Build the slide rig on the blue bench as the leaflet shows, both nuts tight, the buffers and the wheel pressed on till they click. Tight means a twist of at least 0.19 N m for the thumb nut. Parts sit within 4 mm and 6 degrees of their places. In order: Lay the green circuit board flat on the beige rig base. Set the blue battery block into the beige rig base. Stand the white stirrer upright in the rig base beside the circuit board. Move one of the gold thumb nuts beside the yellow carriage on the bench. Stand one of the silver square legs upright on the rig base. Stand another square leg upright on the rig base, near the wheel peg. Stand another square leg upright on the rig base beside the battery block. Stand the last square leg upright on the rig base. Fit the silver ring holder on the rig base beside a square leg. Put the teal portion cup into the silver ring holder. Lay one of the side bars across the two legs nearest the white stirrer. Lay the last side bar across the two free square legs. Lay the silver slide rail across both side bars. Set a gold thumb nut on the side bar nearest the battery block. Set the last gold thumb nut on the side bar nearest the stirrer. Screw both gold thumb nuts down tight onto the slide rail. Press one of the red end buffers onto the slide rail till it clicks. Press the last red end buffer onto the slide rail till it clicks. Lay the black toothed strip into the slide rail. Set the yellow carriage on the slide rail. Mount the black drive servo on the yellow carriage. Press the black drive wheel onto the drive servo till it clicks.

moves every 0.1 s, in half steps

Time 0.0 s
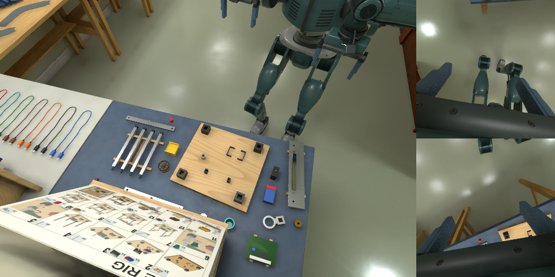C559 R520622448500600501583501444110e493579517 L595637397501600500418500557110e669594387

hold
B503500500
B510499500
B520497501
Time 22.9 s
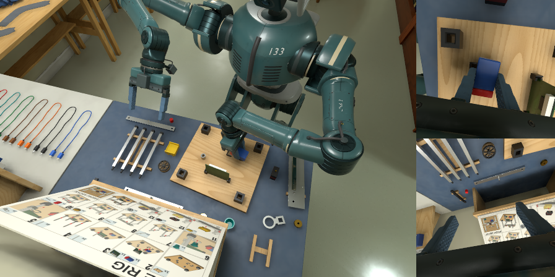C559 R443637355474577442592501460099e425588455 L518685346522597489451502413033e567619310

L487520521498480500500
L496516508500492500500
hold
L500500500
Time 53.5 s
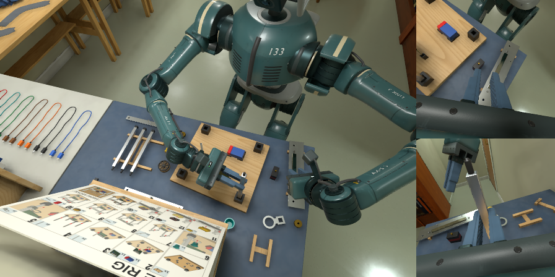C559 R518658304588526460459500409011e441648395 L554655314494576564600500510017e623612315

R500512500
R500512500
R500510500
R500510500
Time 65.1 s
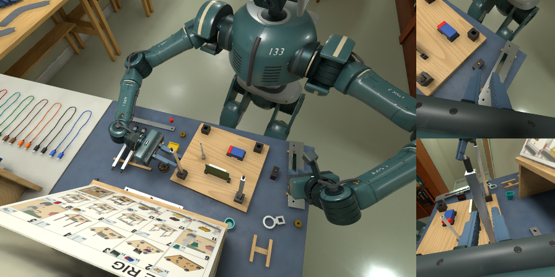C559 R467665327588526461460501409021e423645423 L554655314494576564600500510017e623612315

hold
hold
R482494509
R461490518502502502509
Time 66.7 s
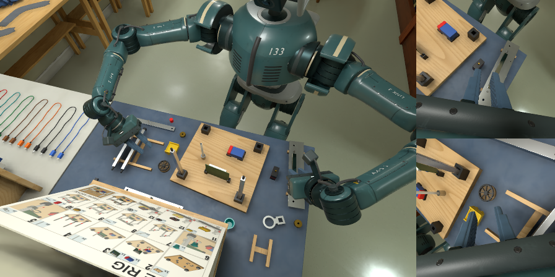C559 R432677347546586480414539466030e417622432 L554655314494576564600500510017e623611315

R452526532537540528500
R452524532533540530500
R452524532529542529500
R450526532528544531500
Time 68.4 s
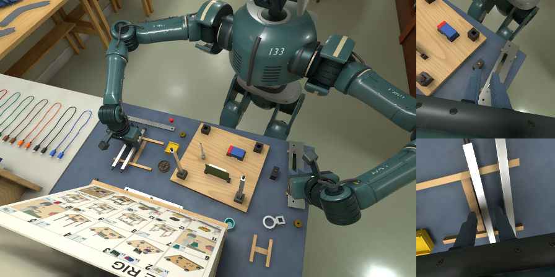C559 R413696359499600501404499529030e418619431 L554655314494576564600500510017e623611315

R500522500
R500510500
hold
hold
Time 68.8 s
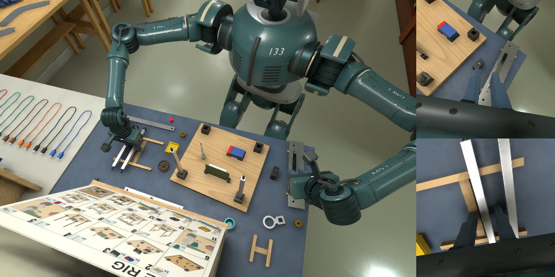C559 R413699359499600501404499529030e418620430 L554655314494576564600500510017e623611315

R500500500500500498470
hold
R500500500500500500500
hold
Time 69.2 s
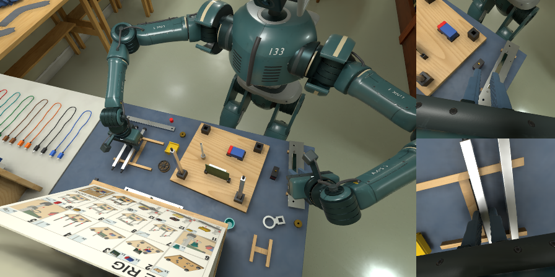C559 R413699359500600501404500529013e418620430 L554655314494576564600500510017e623611315

hold
hold
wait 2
R502478500e500486502
R510456503e500476508
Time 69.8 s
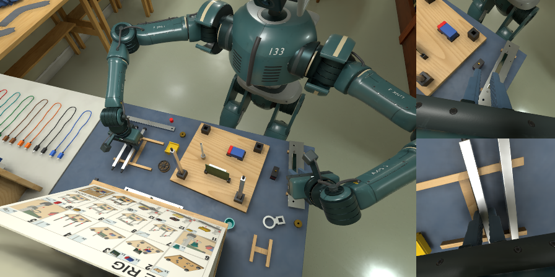C559 R414697359500600501404500529011e418619430 L554655314494576564600500510017e623611315

R543450512e499470520
R581460522500498498500
R603468525495490490500
R611472528489480479500
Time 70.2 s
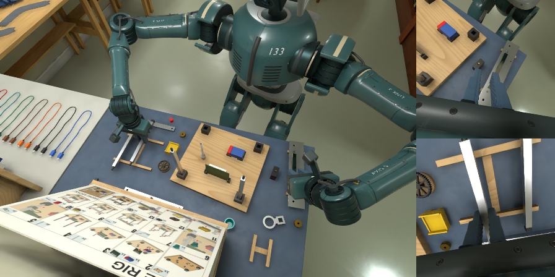C559 R427688363502600499404502526011e417614436 L554655314494576564600500510017e623611315

R611478526483470471500
R607478521480464467500
R605478521476464465500
R603478521474464467500
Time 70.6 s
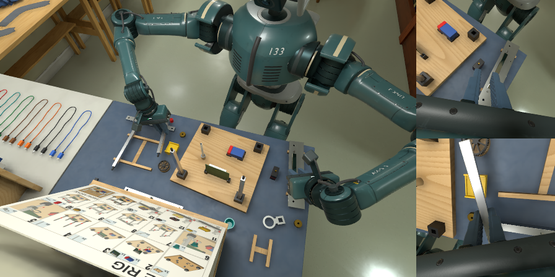C559 R450683368525596489403526502011e416617446 L554655314494576564600500510017e623611315

R603478519470464468500
R605476513468464468500
R604474505465466470500e501516522
R606472499463468470500e499514514
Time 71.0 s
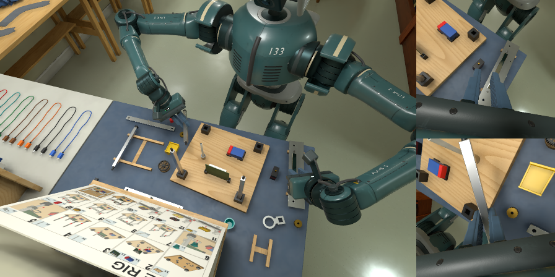C559 R471678372550584478415543471011e416621453 L554655314494576564600500510017e623611315

R605472491461470472500e498516500
R603472483459472472500
R600472473457474474500
R598472467455476476500
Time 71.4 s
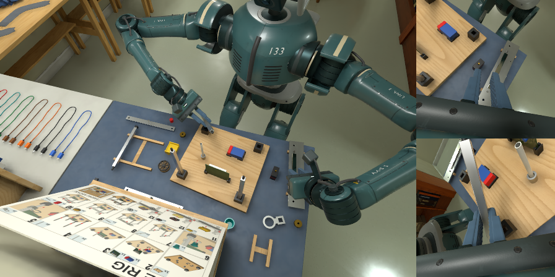C559 R493672369570564470433546442011e416625450 L554655314494576564600500510017e623611315

R598472463453480476500
R596472463451482475500
R594472461451484475500
R594470461449486477500
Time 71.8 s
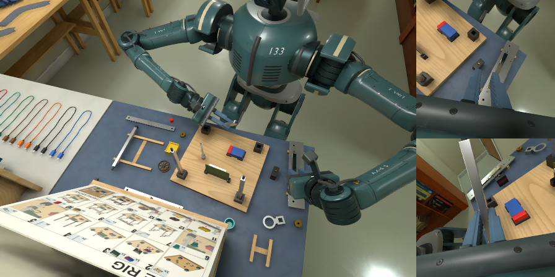C559 R513666362584539463450534420011e417636439 L554655314494576564600500510017e623611315

R592470461449490479500e525576435
R590472463449492479500e537588438
R584476464453494480500
R574482470461498482500
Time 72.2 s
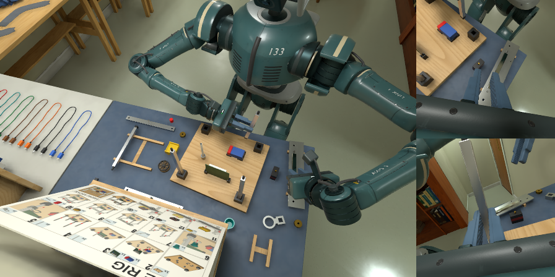C559 R532660355591511460459511409011e425654427 L554655314494576564600500510017e623611315

R553498479473500489500
R529514487484500495500
R510514495492500498500
R504506498
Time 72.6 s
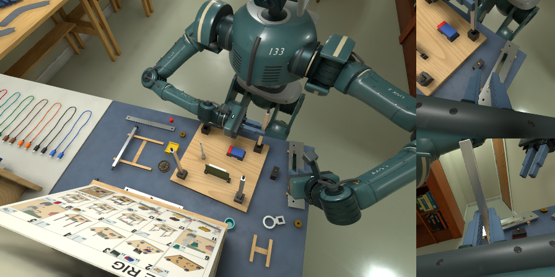C559 R540661352591500459459500409011e433666424 L554655314494576564600500510017e623611315

hold
hold
hold
R500502500
R500506500
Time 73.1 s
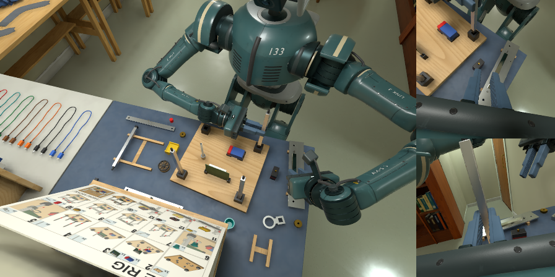C559 R540661352591500459459500409011e433666424 L554655314494576564600500510017e623611315

R500506500
R500506500
R500508500500502500500
R500510500
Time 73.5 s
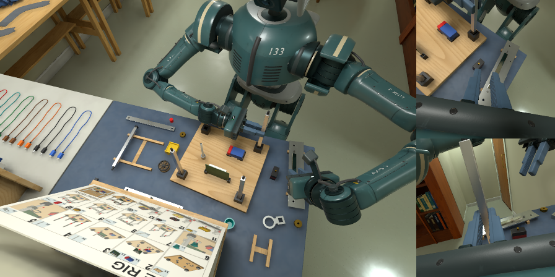C559 R540662352591500459459500409011e433667425 L554655314494576564600500510017e623611315

R500512500
R500512500
R500510500
R500510500
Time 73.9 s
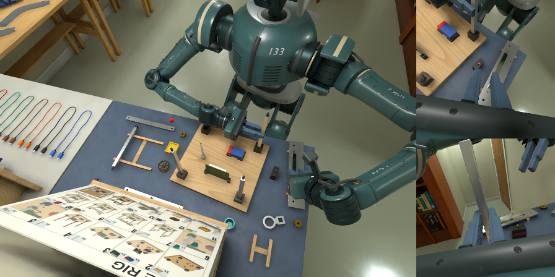C559 R540665352591500459459500409011e434669426 L554655314494576564600500510017e623611315

R500510500
R500512500
R500510500
R500510500
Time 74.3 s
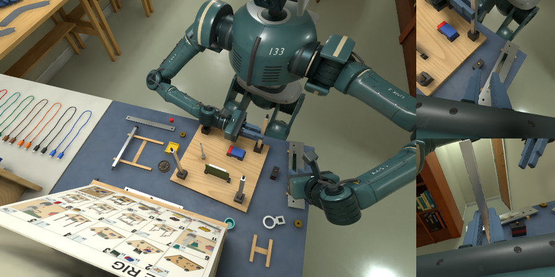C559 R540667352591500458458500409011e435671427 L554655314494576564600500510017e623611315

R500510500
R500512500
R500512500
R500510500
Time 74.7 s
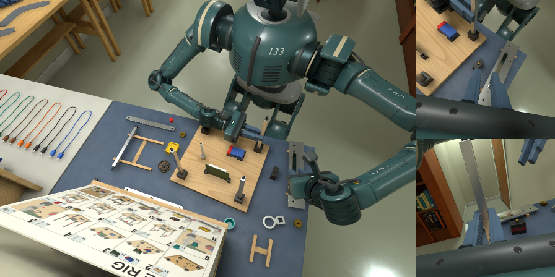C559 R540669352591500458458500409011e437673428 L554655314494576564600500510017e623611315

R500506500
hold
hold
R500502500500500500510
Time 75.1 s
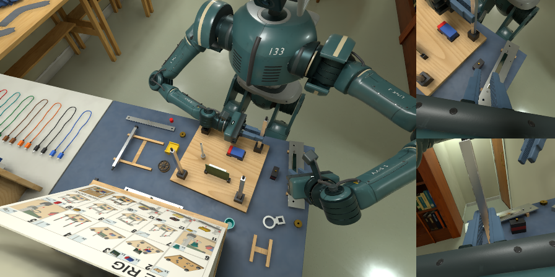C559 R540670352591500458458500409011e437674429 L554655314494576564600500510017e623611315

hold
hold
hold
hold
hold
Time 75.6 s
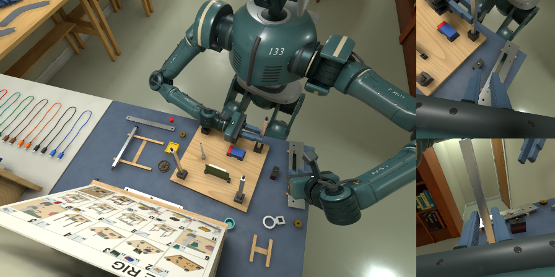C559 R540670352591500458458500409021e437674429 L554655314494576564600500510017e623611315

R479500511
R455500520504498500509
R429506522516498505500
R413508520530496510500
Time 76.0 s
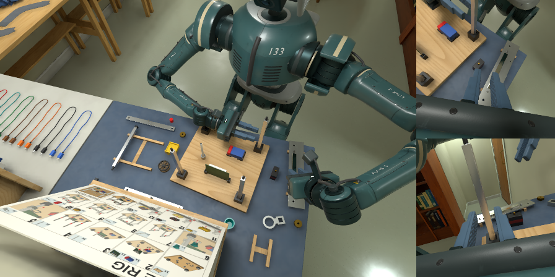C559 R531671355591503459459504409030e433671436 L554655314494576564600500510017e623611315

R403512513541496512500
R401514509549496515500
R400516505551498517500
R400516503551500519500
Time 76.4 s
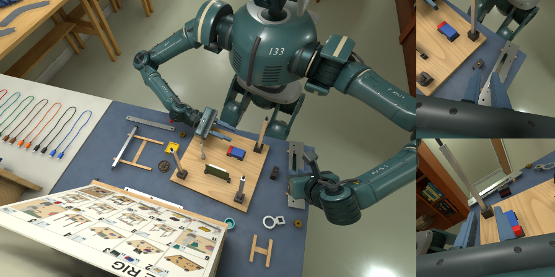C559 R511674357591526467460529413030e423655441 L554655314494576564600500510017e623611315

R402514503551504519500
R400514503551506521500
R400516503549508523500e484444495
R398516503549510525500e486444491
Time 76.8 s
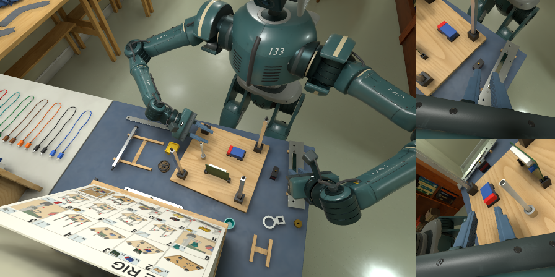C559 R489677357584550477450551430030e419643441 L554655314494576564600500510017e623611315

R396514505549514525500
R396514505547516524500
R396514505545516526500
R396514503545518528500
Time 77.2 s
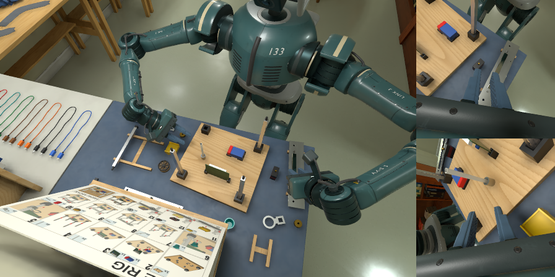C559 R467680358570570489433560456030e417634438 L554655314494576564600500510017e623611315

R396514503543520530500
R396514505538522532500
R396512505536522534500
R396512505536524534500
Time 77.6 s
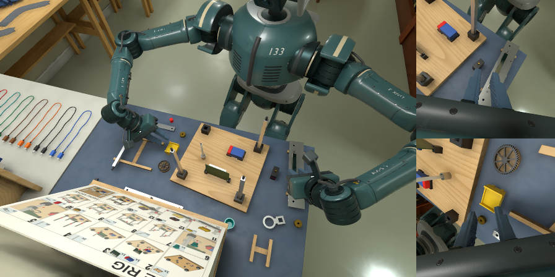C559 R445683359552586502416551484030e417628432 L554655314494576564600500510017e623611315

R394512503534526536500
R394514503532526538500e508474458
R392512502530526540500e512474457
R396510503526526539500
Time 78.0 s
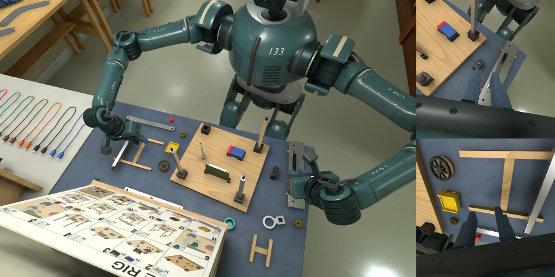C559 R422685359529594516405527512030e419623424 L554655314494576564600500510017e623611315

R402512503522524537500
R412516504518522533500
R442522505511514523500
R470526504505508514500
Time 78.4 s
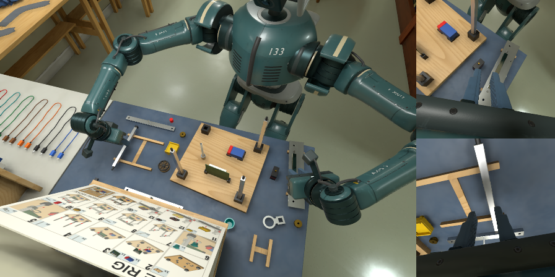C559 R404688360511596525404503529030e422622417 L554655314494576564600500510017e623611315

R490522503
hold
hold
hold
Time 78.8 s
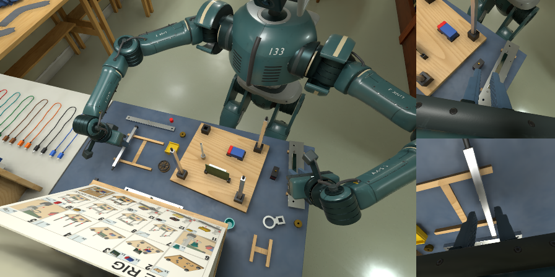C559 R403690360508596525405500530030e422623416 L554655314494576564600500510017e623611315

R502510502
R502520506502498502500
R501530510
R504534508500500500500
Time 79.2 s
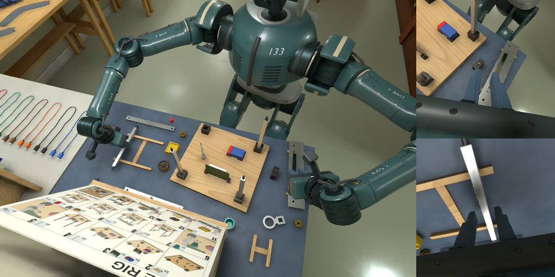C559 R403695361507596526404499529030e422625417 L554655314494576564600500510017e623611315

R504530508
R502522504
R500510502
hold
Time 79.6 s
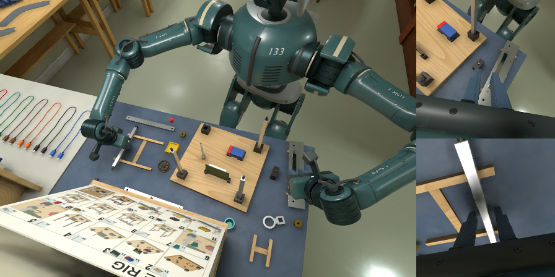C559 R404699362508596526404500529030e422627418 L554655314494576564600500510017e623611315

hold
R500500500500500500470
hold
hold
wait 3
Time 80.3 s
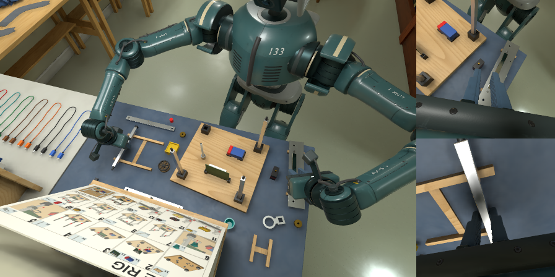C559 R404699362508596526404500529013e422627418 L554655314494576564600500510017e623611315

hold
hold
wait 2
R502478500
R508458502496496496500
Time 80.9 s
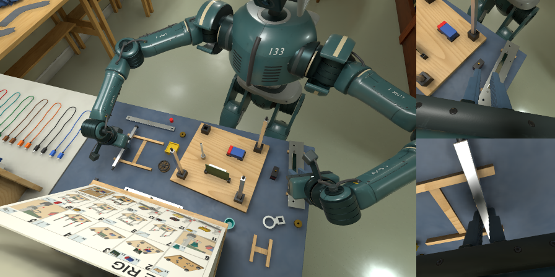C559 R404697362508596526404500529011e422626418 L554655314494576564600500510017e623611315

R534450504489486483500
R560458507484474469500
R576464510478468463500
R580468510472468463500
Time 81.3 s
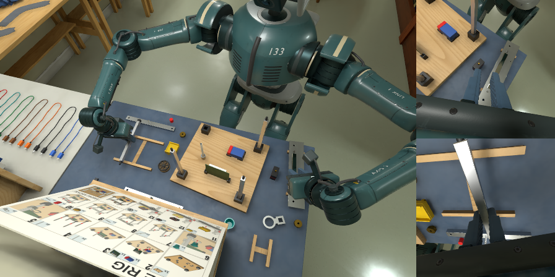C559 R415688364522596518403520513011e419624427 L554655314494576564600500510017e623611315

R582470510470468462500
R584470508468466464500
R584470508464468466500
R584470510462468466500e495506552
